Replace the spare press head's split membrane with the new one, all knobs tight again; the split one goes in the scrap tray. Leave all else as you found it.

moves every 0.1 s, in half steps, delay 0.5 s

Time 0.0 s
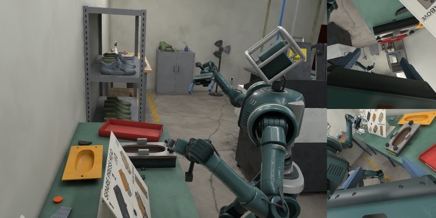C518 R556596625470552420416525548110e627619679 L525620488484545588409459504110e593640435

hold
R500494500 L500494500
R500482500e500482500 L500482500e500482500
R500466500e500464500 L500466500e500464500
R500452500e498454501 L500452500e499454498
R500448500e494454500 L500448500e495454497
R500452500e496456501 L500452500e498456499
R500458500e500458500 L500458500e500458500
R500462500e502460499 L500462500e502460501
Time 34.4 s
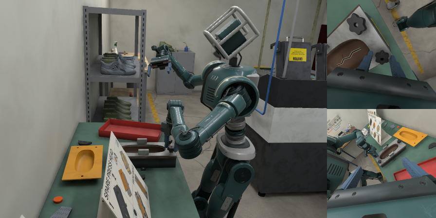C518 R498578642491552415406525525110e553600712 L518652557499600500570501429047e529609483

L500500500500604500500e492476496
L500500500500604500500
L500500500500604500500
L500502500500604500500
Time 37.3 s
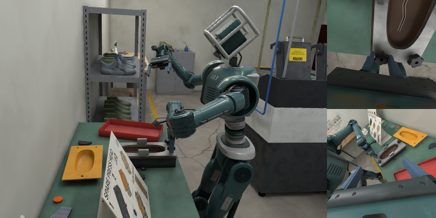C518 R498578642491552415406525525110e553600712 L518653556500600499498501600036e522589482

L500498502500386500500
L500498500500386500500
L500498500500388500500
L500496500500386500500e504510498
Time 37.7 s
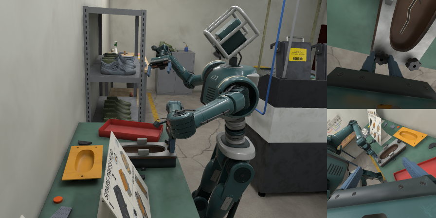C518 R498578642491552415406525525110e553600712 L518653556500600499467501594036e523591482

L500496502500386500500
L500496502500386500500
L500496502502386500500
L500496502502386500500
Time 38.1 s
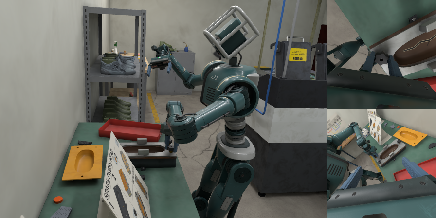C518 R498578642491552415406525525110e553600712 L518653556500600500413501549036e524594481

L500494502500386500500
L500494502502386500500
L500494502502386500500
L500494502502386500500
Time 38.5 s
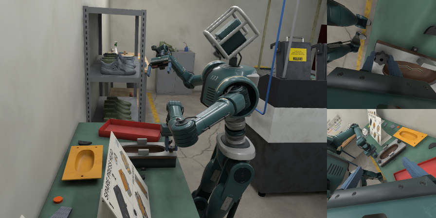C518 R498578642491552415406525525110e553600712 L518653556500600500409500459036e525599481

L500492502502386500500e506512502
L500492502502386500500
L500492502502386500500
L498492502502384500500
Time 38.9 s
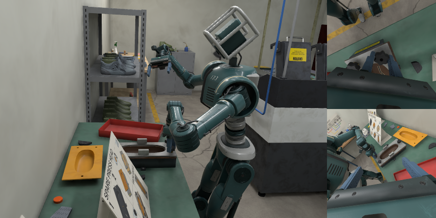C518 R498578642491552415406525525110e553600712 L518653556500600500459500409036e527602481

L498490502502386500500
L498490502502386500500
L498490502502394500500
L498490502502432502500
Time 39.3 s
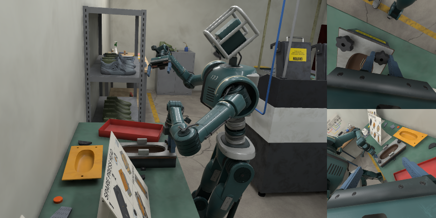C518 R498578641491552415406525525110e553600712 L518653556500600500549500413036e529607482

hold
L500500500500496500500
hold
hold
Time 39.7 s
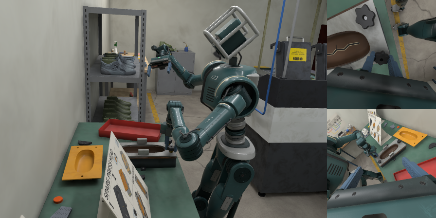C518 R498578641491552415406525525110e553600712 L518653556500600499594500466036e531612484

L500480500e490486500
L498462498
L497466480500500500500
L497486458500498500500
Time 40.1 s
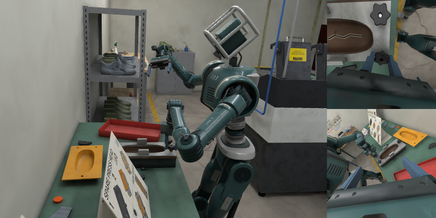C518 R498578642491552415406525525110e553600712 L518652556500600500599500487036e531613484

L492512432500496500500
L489534414500496498500
L487546406500496500500
L487546406500496500500
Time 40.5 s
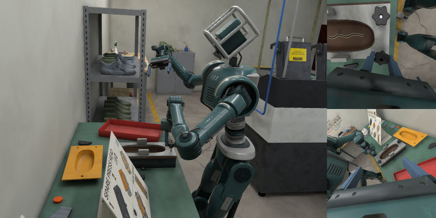C518 R498578642491552415406525525110e553600712 L518647556499600500599501486036e530611484

L487546406500496500500
L487546406500494500500
L487546406
L487544412498496500500
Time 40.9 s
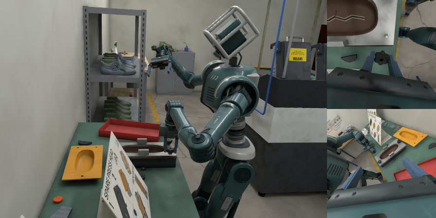C518 R498578642491552415406525525110e553600712 L516650541500600500599500489036e539607473

L492546438
L497548466500498502500
L498540488
L500530498
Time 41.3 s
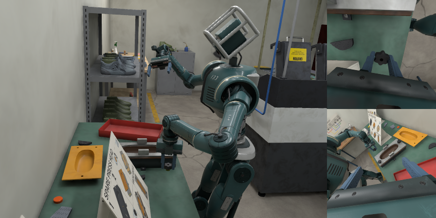C518 R498578642491552415406525525110e553600712 L514660521500600500600500493036e556600460

L500516502
hold
hold
L500506500500500498518
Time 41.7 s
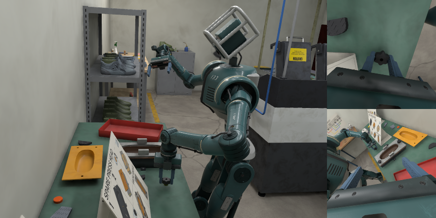C518 R498578642491552415406525525110e553600712 L512671509499600500600501494036e563596457

hold
hold
hold
R500502498502502500460 L500494500
R503516482506506496460 L500472500
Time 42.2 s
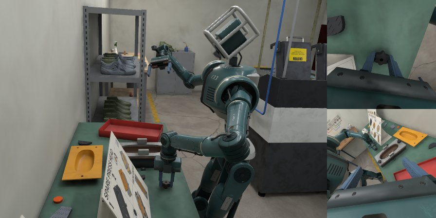C518 R498578642491552415406525525110e553600712 L512673509499600500600501494036e563597457

R507532464512514490460 L496450502
R510548450518520485460 L482440515500508502500
R510554442522524485467 L463444529500520500500
R510558438523524483500 L444458546500530500500e437522528
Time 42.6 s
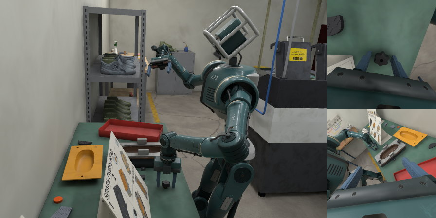C518 R498578642491552415406525525110e553600712 L513674509500600500600500494054e563597457

R510558438523524483500 L430470556500534500500
R510560440523526483500 L424476561500536500500
R514558439523526483500 L424478561500538500500
R514558439523526481500 L424478559498538500500
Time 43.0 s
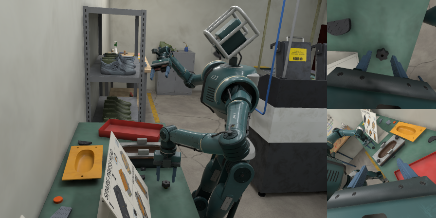C518 R500584635487559420411528535078e554599712 L511665510499600500600501492054e562595457

R514558439523524481500 L424478559498538502500
R514558439523524483500 L424478559500536502500
R516556439523526483500 L426478561500536502500
R516556439523526483500 L426476561500538502500
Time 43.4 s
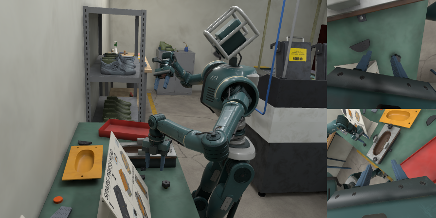C518 R503598621481575437424530558054e543599707 L495657523500600500594500466054e543602468

R514556439523526483500e435500418 L424476561500538502500
R516556439523526483500e439480422 L424478559500536500500
R516556439523526483500e443468424 L424478559500536500500
R516556443523524483500e453478420 L426478559500536502500
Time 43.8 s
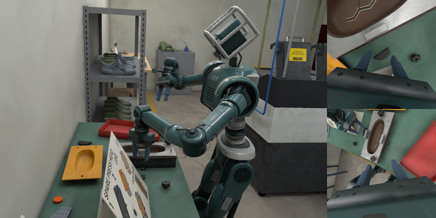C518 R506610608481587454440527575054e527601694 L479652535500600500581500441054e528603481

R516558445521524483500e461480417 L432478554500534502500
R516560447521526483500e469486419 L445482544500528502500
R514560451521524483500e473482425 L461488531500526502500
R513548462518518487500e484492439 L478496515500552502500
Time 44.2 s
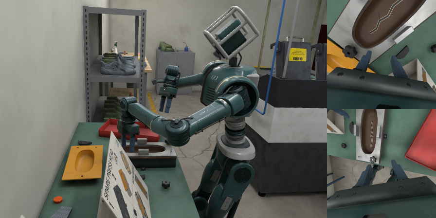C518 R509620596485595471456520588054e517600681 L465648546501600500565500424054e518601493

R507534476512514492500e493502460 L492500504500582502500
R506518488e499508478 L498500500500600502500
R502508496 L500500500500604500500
R500500498500500500500 L500500500500604500500
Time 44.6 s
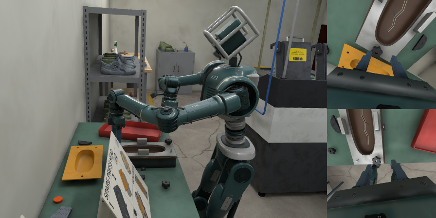C518 R512633585493599490475508596054e509595663 L451644557501600500544500410054e509595510

L500500500500604500500
L500500498498604502500
L500500500500604500500
L502500500500606500500
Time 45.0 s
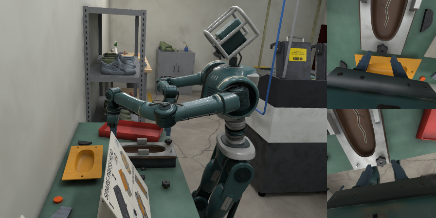C518 R514641579500600500485500599054e507595653 L448643559500600500494500400054e508592513

L500500500500604500500
L500500500498604500500
L500500500498604500500
L500500500500604500500
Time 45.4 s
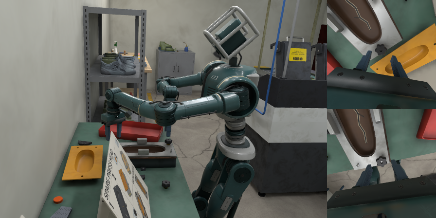C518 R515641579500600500485500599054e507595653 L448643559500600500421500439054e507590512

L500500500500604500500
L500500500500604500500
L500500500500604500500
L500500500498604500500
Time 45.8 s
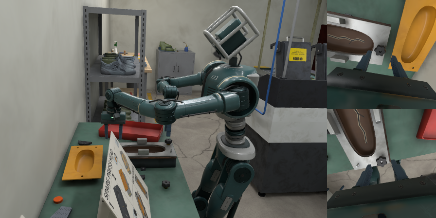C518 R514641579500600500485500599054e507595653 L448643559500600500400500501054e507589512

L500500500498598500500
L500500500500564500500
hold
hold
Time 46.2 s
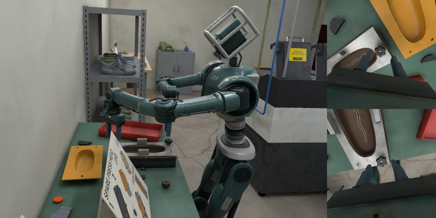C518 R514641579500600500485500599054e507595653 L448643559500600500435500576054e507587512

hold
R506518500 L504516500500502500500
R510536500 L506532498
R510546500500502500500 L504542498500504500500
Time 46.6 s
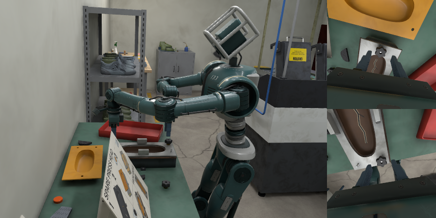C518 R514641579500600500485500599054e507595653 L448643559500600500484500599054e507586512

R508546500 L502540500
R504540502 L502536502
R502532502 L500528500
R500518500
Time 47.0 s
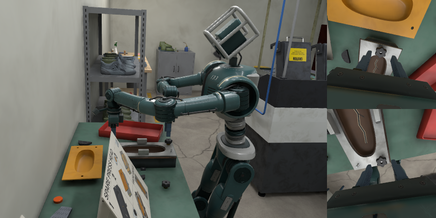C518 R515643579500600500485500599054e508597653 L449645559500600500487500599054e507588511

L500506500
hold
R500500500500500500460 L500500500500500500460
R500500500500500500460 L500500500500500500460
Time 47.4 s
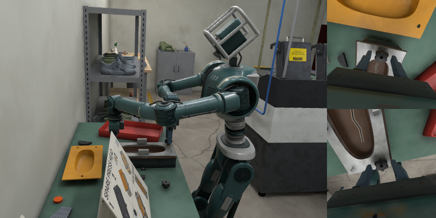C518 R517652579500600500486500599054e509601654 L449653559500600500488500599054e508591512

R500500500500500500460 L500500500500500500460
R500500500500500500461 L500500500500500500460
hold
hold
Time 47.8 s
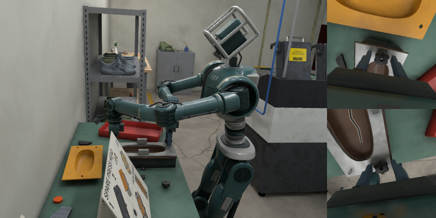C518 R517653579500600500486500599054e509602654 L449654559500600500488500599054e508592512

R500498502500492500500 L500500500500492500500
R500498502500454500500 L500498500500456500500
R500498500500412498500 L500498500500416500500
R500498500500390498500 L500498500500394500500
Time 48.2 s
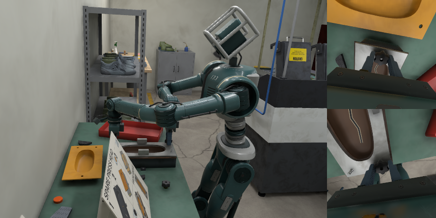C518 R517654579500600500486500599036e509602653 L449654559500600500488500599036e508592512

R500496502500386498500 L500498500502390500500
R500496502500386498500 L500496500502388500500
R500496502500386498500 L500496500502390500500e502512500
R498494502500386498500 L500496500502390500500
R498494502500388498500 L500496500502390500500
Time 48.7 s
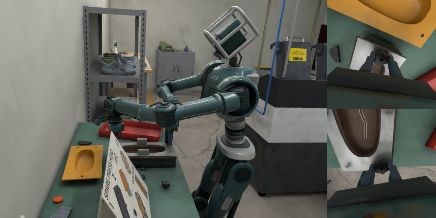C518 R517654579500600500456500590036e508600653 L449654559500600500459500591036e508592512

R498494502500388500500 L500494500502388500500
R498494502500386500500 L500494500502388500500
R498492502500386500500 L500494500502390502500
R498492502502386500500 L498494500502390502500
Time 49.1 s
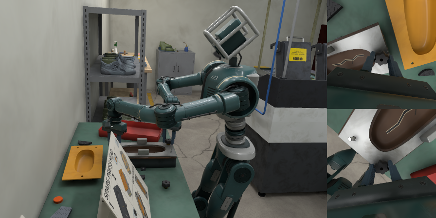C518 R517654579500600500402500518036e507594653 L449654559500600500403500524036e508594512

R498492500502386500500 L498494500502388500500
R496492500502386500500 L498492500502388500500
R496490500502386500500 L498492500502390500500
R496490500502386500500 L498492500502390500500
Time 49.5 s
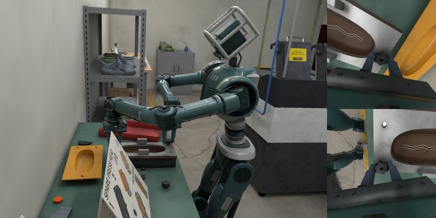C518 R517654579500600500420500440036e506589653 L450654559500600500415500447036e509596512

R496490500502386500500 L498492500502390502500
R496488500500388500500 L498490500502390502500e502512504
R496488500500388500500 L498490500502388502500
R496488500500394502500 L498490500502388502500
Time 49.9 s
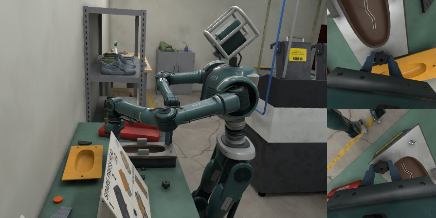C518 R517654579500600500479500402036e505587652 L450654559500600500470500405036e509597513

R496488500500432502500 L498490498502390502500
R496488498500474502500 L498488498502390502500
L498488498502390502500
L498488498502396502500
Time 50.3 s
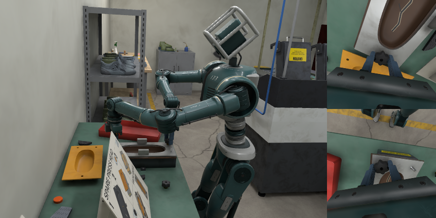C518 R517653579501600500558499418036e505584652 L450654559501600499547499412036e509599513

L498488498502434502500
L498488498500474502500
hold
hold
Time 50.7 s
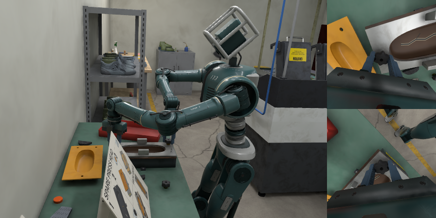C518 R517653579501600500590499457036e505582652 L450654559501600500596499473036e510602514

R496488498500500502514 L498488498500502502515
R496488498500500502511 L498488498500502502511
hold
hold
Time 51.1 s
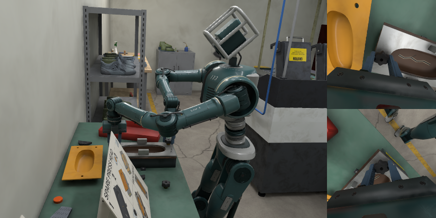C518 R517653579501600500590500457036e505582651 L450654559501600500598499522036e511603515

R500502502500508500500 L500504502500508500500
R502502502500546500500 L500502500500544500500
R502500500500586500500 L502500500498584500500
R500500500500606500500 L500500500498606500500
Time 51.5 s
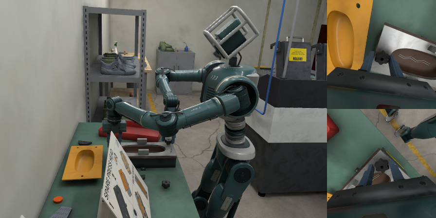C518 R516652579500600500591500458047e505581651 L449653559500600500598500522045e510602515

R500500500500610500500 L500502502500612500500
R500500500500612500500 L500502500500612500500
R500500500500612500500 L500500500498612500500
R500502500500610500500 L500500500498610500500
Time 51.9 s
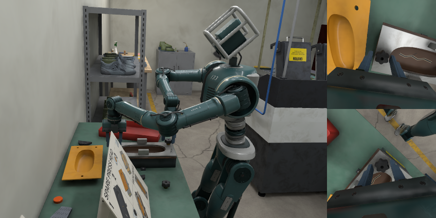C518 R517652579500600500584500446047e505581652 L449653559500600500600500509047e510602514

R500502500498610502500 L502500500500610500500
R500500500500612502500 L500500498500610500500
R500500500500610500500 L500500500500610500500
R500500500500610500500 L500500502498610500500
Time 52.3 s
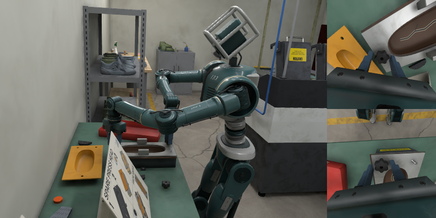C518 R517652579500600500521500402047e505584652 L449653559500600500577500436047e510600513

R500502502500610500500 L500500500498612500500
R500500500500610502500 L500500500500612500500
R500500500500612502500 L500502500500610500500
R502500498500610502500 L500502500500610500500e502502498
